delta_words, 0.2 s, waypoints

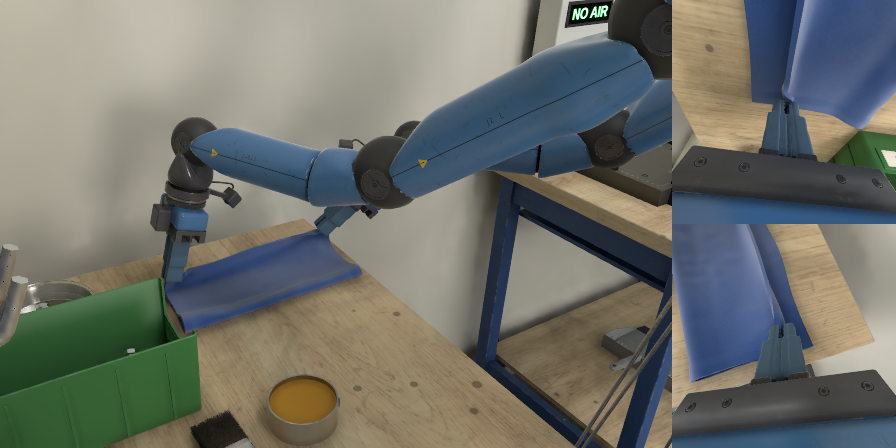R -14 550 1040, -71 69 -14, -35 -18 92, 3. L -261 559 884, -23 96 -17, 52 -3 -86, 3. Camera 1502, 1 47 89, 100 -1 0

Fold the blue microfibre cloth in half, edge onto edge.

R left 2 down 11 away 4 tipaway 0 close 2 L left 3 down 10 away 4 tipaway 0 close 3
